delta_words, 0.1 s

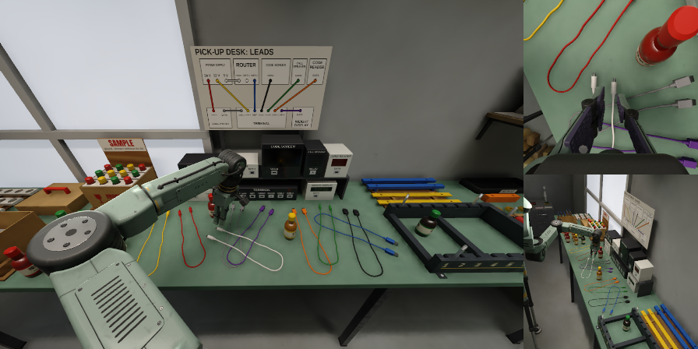R -153 504 465, -25 97 -5, 35 14 93, 20. Base. Head 0 33. Camera 576, 0 54 84, 100 0 0

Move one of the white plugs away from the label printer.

R right 1 down 1 ccw 1 B500500500
